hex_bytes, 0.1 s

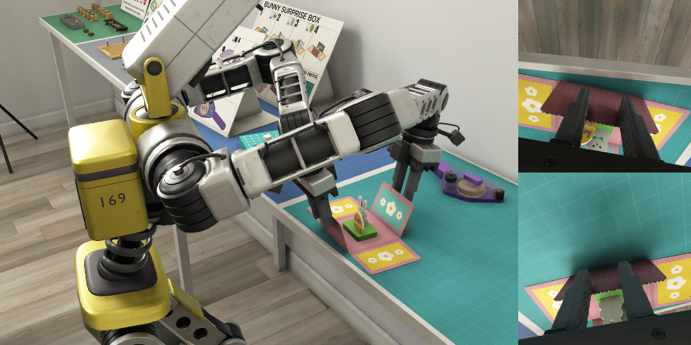R 261 648 1095, -21 97 -9, 38 0 -92, 29. L 91 651 1024, 22 97 9, -39 0 92, 31. Base. Camera 713, -3 47 88, 100 5 0

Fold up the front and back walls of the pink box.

7E680180D80A7E7800BBF7EA803800800800800B7C800800800
